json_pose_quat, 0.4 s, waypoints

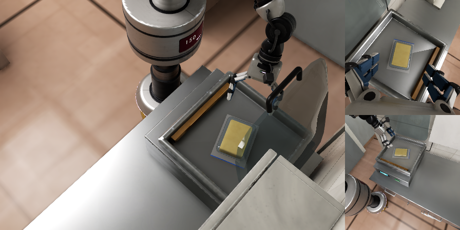R 569 -200 342, 17 -47 -86, -94 -34 0, 120. Camera 751 -750 1346, -30 32 -90, 73 69 0
{"arm": {"position": [0.569, -0.200, 0.342], "rotation": [0.149, 0.791, -0.554, 0.213], "gripper": 0.120}}

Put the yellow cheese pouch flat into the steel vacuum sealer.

{"done": true}
